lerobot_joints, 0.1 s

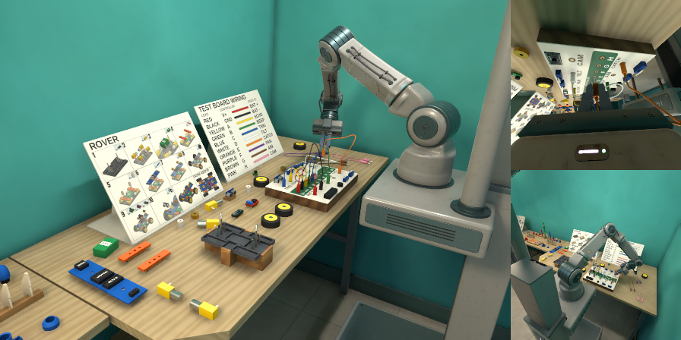R joints 11 58 -41 96 -130 -89 0, 441 -197 108, -18 65 -73, -97 -26 1, 10. Torso joints 531. Base. Camera -73 1168 609, 47 -80 -38, -85 -52 2
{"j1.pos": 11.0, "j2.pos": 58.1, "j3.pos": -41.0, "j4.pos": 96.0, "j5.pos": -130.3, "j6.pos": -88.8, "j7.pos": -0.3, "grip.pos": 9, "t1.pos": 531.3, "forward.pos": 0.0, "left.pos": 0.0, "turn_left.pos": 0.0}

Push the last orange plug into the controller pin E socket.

{"j1.pos": 7.6, "j2.pos": 57.5, "j3.pos": -39.5, "j4.pos": 102.2, "j5.pos": -127.9, "j6.pos": -84.1, "j7.pos": -1.5, "grip.pos": 0, "t1.pos": 531.4, "forward.pos": 0.0, "left.pos": 0.0, "turn_left.pos": 0.0}
